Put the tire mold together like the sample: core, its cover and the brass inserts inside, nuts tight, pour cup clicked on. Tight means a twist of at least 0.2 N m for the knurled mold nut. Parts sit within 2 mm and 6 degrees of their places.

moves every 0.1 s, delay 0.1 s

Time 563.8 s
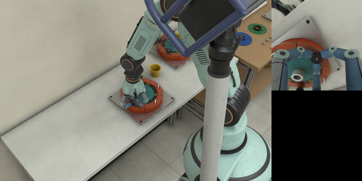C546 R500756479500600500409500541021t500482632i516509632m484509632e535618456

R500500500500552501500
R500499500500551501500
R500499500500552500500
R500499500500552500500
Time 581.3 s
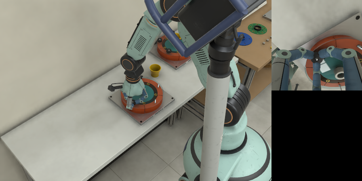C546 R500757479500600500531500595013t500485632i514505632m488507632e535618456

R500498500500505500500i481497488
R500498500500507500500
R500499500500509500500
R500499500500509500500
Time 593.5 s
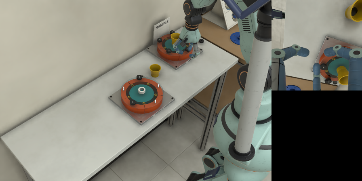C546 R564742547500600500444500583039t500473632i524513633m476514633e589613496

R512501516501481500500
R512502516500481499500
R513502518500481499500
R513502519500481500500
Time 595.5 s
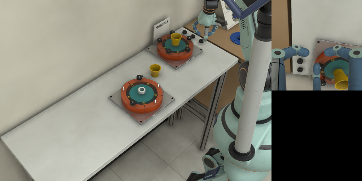C546 R590747587500600499410499456039t500473632i524513633m476514633e597626521

R507513522501482500500
R506515522501482500500
R505515521501483500500
R504513519500485500500
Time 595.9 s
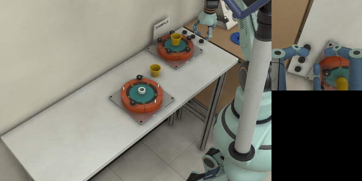C546 R593752595500600499423499436039t500473632i524513633m476514633e598634528

R503513515500488500500
R502513512501491500500
R500512508501495500500
R498510505501497500500
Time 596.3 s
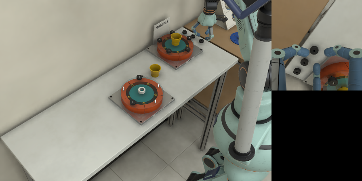C546 R594758602500600499437499422039t500473632i524513633m476514633e599641534

R497507504
R497505503
R498503502500500500500
R499502501
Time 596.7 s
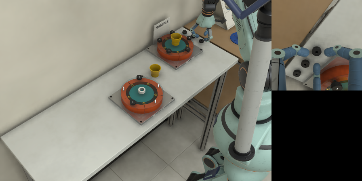C546 R593762604500600500439500420039t500473632i524513633m476514633e598644536

hold
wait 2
R500501500
R500503500
R499505500
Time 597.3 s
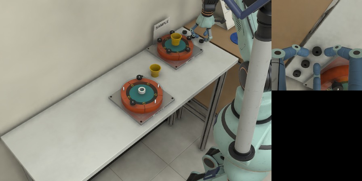C546 R593762604500600500439500420039t500473632i524513633m476514633e598644537

R499507500
R500507500
R500507500
R500508500
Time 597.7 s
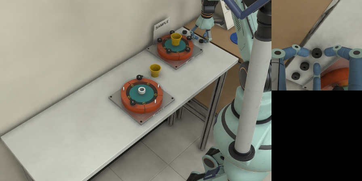C546 R593765604500600500439500420039t500473632i524513633m476514633e598646538

R500508500
R500507500
R499506500
R499504500
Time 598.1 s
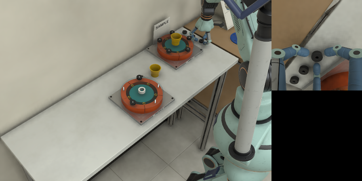C546 R593768604500600500439500421039t500473632i524513633m476514633e598648539

R500502501
hold
hold
R500500500
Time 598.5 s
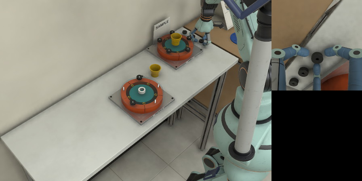C546 R593769604500600500439500420039t500473632i524513633m476514633e598649539

hold
Rt500506500i494497500m505497500
Rt500512500i489494500m510494500
Rt500512500i489494500m510494500
Rt500509500i495497499m506496500
Rt500496499i498499498m501499498
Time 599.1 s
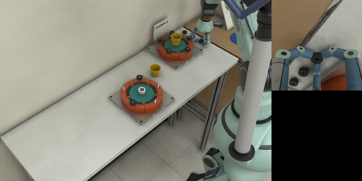C546 R593769604500600500439500420021t500482633i516509634m483510634e598648539

Rt500498498i495497496m504497496
Rt500501496i492495494m507496494
Rt500504497i493496495
hold
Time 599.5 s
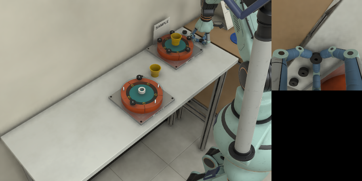C546 R593769604500600500439500420021t500480631i515508632m483509632e598649539

Ri494498497m506497497
hold
hold
hold
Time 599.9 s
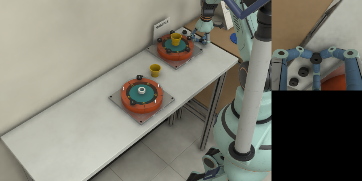C546 R593769604500600500439500420021t500481631i515508632m483509632e598649539

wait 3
R500499500
R500498499
R500496499
R500492498
R501486496
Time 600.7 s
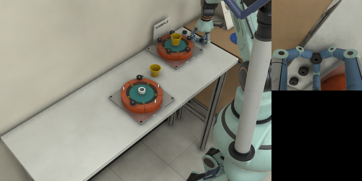C546 R593768604500600500439500420021t500481631i515508632m483509632e598648539

R501481492
R500477486500499500500
R499476479499497500500
R496476473499495500500
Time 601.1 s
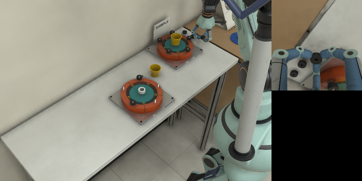C546 R593761600500600500440500420021t500481631i515508632m483509632e598641534

R493477469500495500500
R490480465500493500500
R488483463499491499500
R486487462499490499500i494497497m506496497
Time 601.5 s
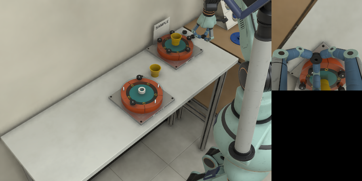C546 R590751587499600501447500415021t500481631i515508632m483509632e597629523

R483489460499489500500
R481490461499488500500
R479492465499487500500
R476496467499485500500
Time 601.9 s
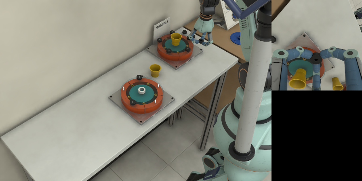C546 R584746572500600500459500409021t500481631i515508632m483508632e594620511

R473500467499484500500
R472501467499484500500
R472500466500484501500
R472499465500484501500
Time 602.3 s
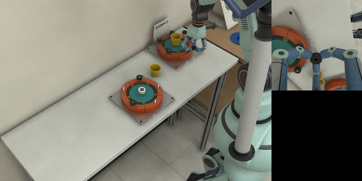C546 R572745555501600500484500401021t500481631i515508632m483508632e590616503

R471499464499484500500i495496497
R472501465499484500500
R472502466499484501500
R472503467499483501500
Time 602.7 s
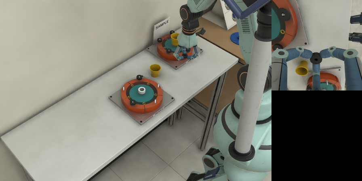C546 R559745540501600500508500400021t500480631i516507632m484508632e586613495

R471503468499482501500
R471503468499482500500
R472503468500483500500
R472504469500483501500
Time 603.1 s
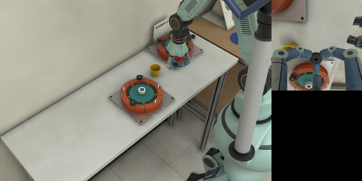C546 R547746526501600500534500406021t500480631i516507632m484508632e582613490

R472505470499484501500
R474505473499487501500
R477505477499489500500
R482506482499492500500
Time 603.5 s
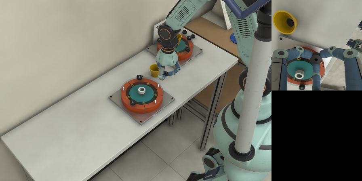C546 R535748513500600500555500417021t500480631i516507632m484508632e576614486

R487507487500495501500
R493506493500498501500
R497504497
R499504499i494497496m505496497
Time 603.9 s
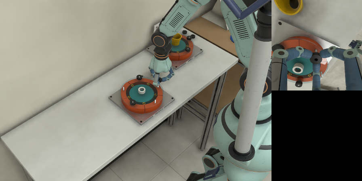C546 R529751507500600500562500422021t500480631i516507632m484508632e572616485

R500504500
R501503500
R500502500
R500501500
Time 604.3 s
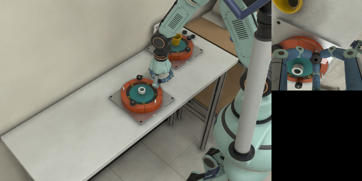C546 R529752507500600500562500422021t500480631i516507632m483508632e571616485

hold
R500500500500499500500
hold
hold
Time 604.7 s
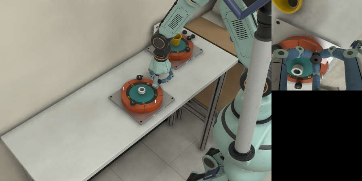C546 R529752507500600500562500422021t500480631i516507632m483508632e570616485

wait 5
R500501499
hold
R499501500
R499500500
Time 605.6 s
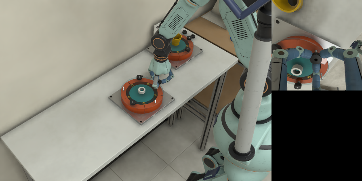C546 R529753506500600500563500422021t500480631i516507632m483508632e570617485

hold
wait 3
R500500499
hold
R500500499
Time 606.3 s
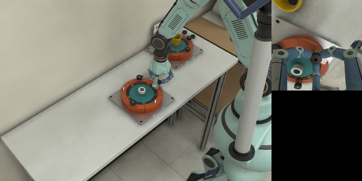C546 R528753506500600500563500422021t500480631i516507632m483508632e570617485

hold
R501501500
Ri495498497m505495496
hold
hold
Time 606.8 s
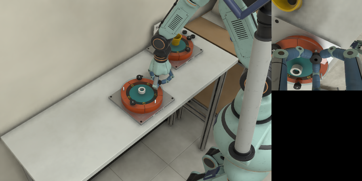C546 R529753506500600500563500422021t500480631i515507632m483507632e570617485

hold
R500501499
R500502499
R500502499
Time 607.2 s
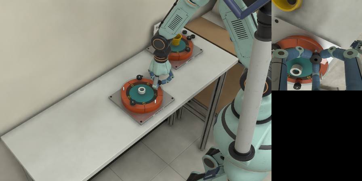C546 R529753506500600500563500422021t500480631i515507632m483507632e570617485

R500502500
R500500500
Ri496497498m505497497
hold
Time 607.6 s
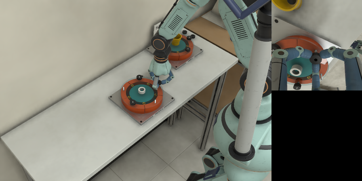C546 R529753506500600500563500422021t500480631i515507631m483507631e570617485

hold
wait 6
R500501500
R500502500
R500502500
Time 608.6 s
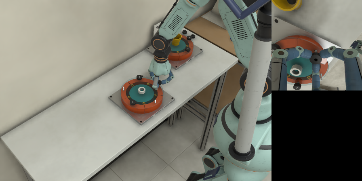C546 R529753506500600500563500422021t500480631i516507632m483507631e570617485

R500503500
hold
R500500500
hold
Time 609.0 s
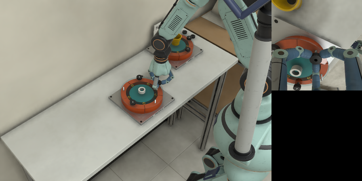C546 R529754506500600500563500422021t500480631i516507631m483507631e569617486

hold
hold
hold
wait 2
R500500501
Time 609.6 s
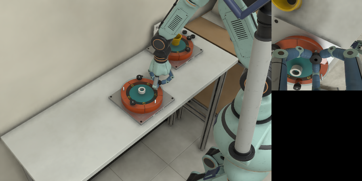C546 R529754506500600500563500422021t500480631i516507632m483507631e569617486

hold
R500501501
R500501501
R500501501
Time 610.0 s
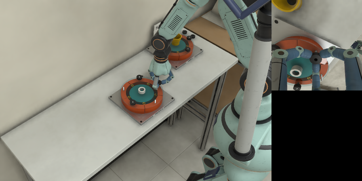C546 R529754506500600500563500422021t500480631i516507632m483507631e569617486

R500502500
R499502500
R499502500
R500503500
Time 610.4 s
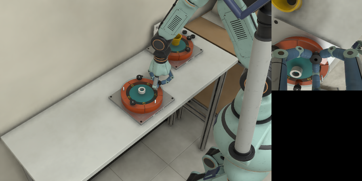C546 R528755506500600500563500422021t500480631i516507632m483507631e569618486

R500503500
R500503500
R500502500
R500502500
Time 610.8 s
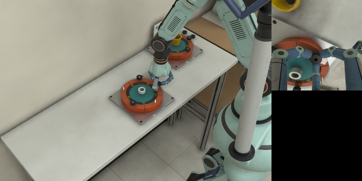C546 R529756506500600500563500422021t500480631i516507632m483507631e568618486

R499502500
hold
R500500500
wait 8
Rt500505498i496496498m505497498
hold
hold
R500501501500501500500
R500501500500508500500
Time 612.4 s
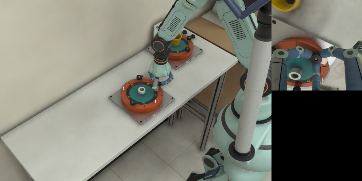C546 R529756506500600500563500422021t500480631i516507632m483508632e568618487

R499501500500518500500
R500501500500532500500
R500501500500545500500
R500501500500551500500
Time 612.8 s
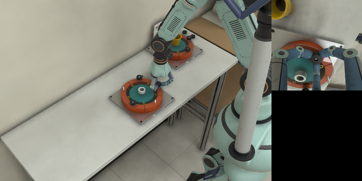C546 R528756506500600500539500408021t500481631i517506632m484508632e568618487

R500501500500552500500
R500501500500552500500i495498497m504495497
R501501500500553500500
R501501500500553500500
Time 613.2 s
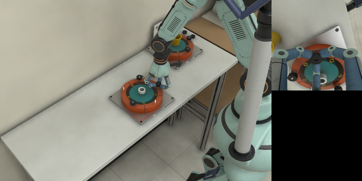C546 R528756506500600500465500406021t500481631i516506632m484508632e568618487

R501501500500553500500
R501501500500552500500
R501501500499552500500
R501501500499553500500
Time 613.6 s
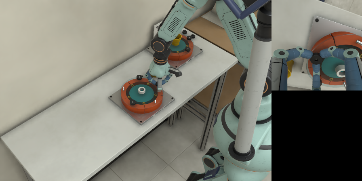C546 R528756506500600501409500459021t500481631i516507632m483508632e568618486

R501501500500553500500
R501501500500553500500
R501500500500553500500
R502500500500552500500
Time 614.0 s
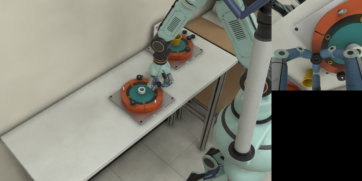C546 R528756506500600500407500536021t500481631i516507632m483508632e568618487

R502500500500553500500
R501500500500553500500
R501501499500553500500
R501501499500553500500
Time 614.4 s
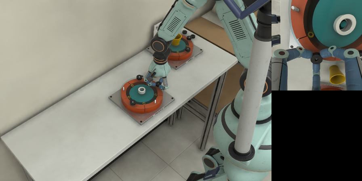C546 R528756507500600500459500591021t500481631i517507632m484508632e568618487

R501500499500552500500
R501500499500552500500t500503498i494498497
R501501499500553500500
R501501499500553500500
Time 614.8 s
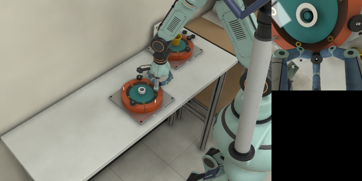C546 R528756507500600500536500593021t500481631i517507632m484508632e568618487

R501501499500553500500
R501500499500552500500
R500500499500553500500
R500500499500545500500
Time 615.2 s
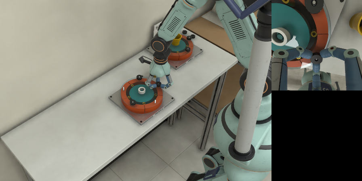C546 R528756507500600500587500550021t500481631i517507632m484508632e568618487

R500500499500534500500
R500500499500521500500
hold
hold
